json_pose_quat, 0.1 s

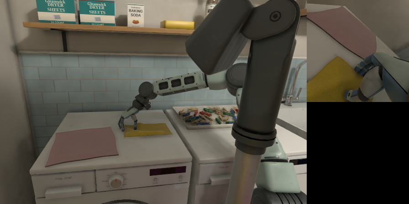R 779 352 863, -4 -2 -100, -2 100 -2, 46, tips 13 8 104, 18 65 105, 3 67 105, -11 66 102, -23 67 93. Camera -96 398 1294, 93 -18 -31, -18 -98 3
{"arm": {"position": [0.779, 0.352, 0.863], "rotation": [0.022, 0.010, -1.000, 0.012], "gripper": 0.046, "thumb": [0.013, 0.008, 0.104], "index": [0.018, 0.065, 0.105], "middle": [0.003, 0.067, 0.105], "ring": [-0.011, 0.066, 0.102], "little": [-0.023, 0.067, 0.093]}}

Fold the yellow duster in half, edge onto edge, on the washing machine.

{"arm": {"position": [0.779, 0.349, 0.861], "rotation": [0.022, 0.010, -1.000, 0.010], "gripper": 0.025, "thumb": [0.013, 0.020, 0.104], "index": [0.018, 0.054, 0.105], "middle": [0.003, 0.055, 0.105], "ring": [-0.011, 0.055, 0.102], "little": [-0.023, 0.061, 0.092]}}
